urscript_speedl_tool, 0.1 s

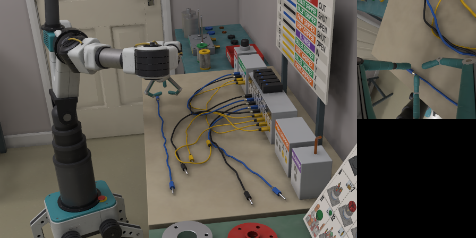R -107 842 1928, 7 83 55, 0 55 -83, 30, tips 0 -21 167, 18 11 167, -18 11 168. Base. Camera 877, -3 45 89, 100 6 0

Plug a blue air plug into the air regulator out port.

speedl(in_tool([-0.102, 0.036, 0.001, 0.01, -0.22, -0.17]), a=5)
rq_move(212)
set_thumb([0.000, 0.000, 0.000])
set_index([0.000, 0.000, 0.000])
set_middle([0.000, 0.000, 0.000])
set_base([0.000, 0.000, 0.00])
